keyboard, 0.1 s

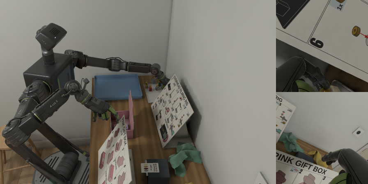R -132 810 964, 20 98 -4, 96 -21 -20, 96, tips 15 -12 123, 23 106 124, 6 106 125, -10 40 66, -21 39 60. L 248 1082 1591, 6 98 16, -92 0 38, 7, tips 16 -33 124, 23 -53 125, 6 -56 126, -10 -40 63, -21 -40 56. Base. Camera 1142, 1 56 83, 100 -3 0

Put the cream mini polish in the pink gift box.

L> a3 r11 w2 x7 little 0 -1 0
